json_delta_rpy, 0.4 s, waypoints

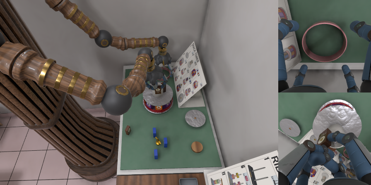R 625 54 252, 19 0 -98, -1 100 0, 0, tips 0 19 151, 24 0 181, 0 -24 111, -32 0 180. L 684 375 72, 0 0 -100, -70 -72 0, 162, tips 0 91 179, 91 0 179, 0 -91 179, -91 0 179. Base. Camera 602 -698 1195, -8 60 -79, 100 0 -9

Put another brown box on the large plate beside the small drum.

{"right": {"position": {"x": -0.6, "y": 1.0, "z": -54.8}, "rotation": {"roll": 1.2, "pitch": 0.6, "yaw": -0.8}, "thumb": {"thumb_x": 0.0, "thumb_y": 9.2, "thumb_z": -11.6}, "index": {"index_x": -13.7, "index_y": -0.4, "index_z": -6.4}, "middle": {"middle_x": 0.0, "middle_y": -2.6, "middle_z": 2.4}, "ring": {"ring_x": 14.2, "ring_y": 0.0, "ring_z": -6.2}}, "left": {"position": {"x": 0.1, "y": 0.0, "z": 0.1}, "thumb": {"thumb_x": 0.0, "thumb_y": -0.6, "thumb_z": -0.1}, "index": {"index_x": 0.5, "index_y": 0.0, "index_z": -0.2}, "middle": {"middle_x": 0.0, "middle_y": -0.3, "middle_z": 0.0}, "ring": {"ring_x": -0.3, "ring_y": 0.0, "ring_z": 0.0}}, "base": {"forward": 0.1, "left": 0.1, "turn_left": 0.0}}
